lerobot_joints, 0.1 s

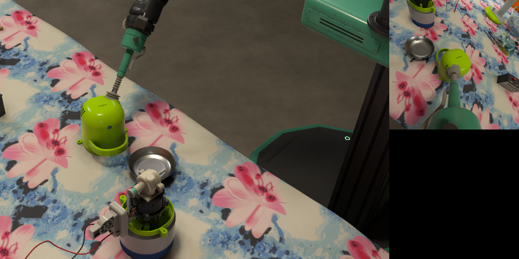R joints -41 56 57 19 64 47 -142, 395 536 98, -21 69 -69, 72 59 37, 40. Torso joints 584. Camera -414 1194 976, 47 -56 -68, -73 -68 6
{"j1.pos": -41.5, "j2.pos": 55.7, "j3.pos": 56.7, "j4.pos": 19.0, "j5.pos": 64.1, "j6.pos": 46.8, "j7.pos": -141.8, "grip.pos": 100, "t1.pos": 583.6}

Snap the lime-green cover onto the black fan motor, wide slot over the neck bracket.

{"j1.pos": -41.4, "j2.pos": 54.6, "j3.pos": 56.9, "j4.pos": 19.8, "j5.pos": 63.2, "j6.pos": 46.9, "j7.pos": -141.0, "grip.pos": 100, "t1.pos": 583.6}
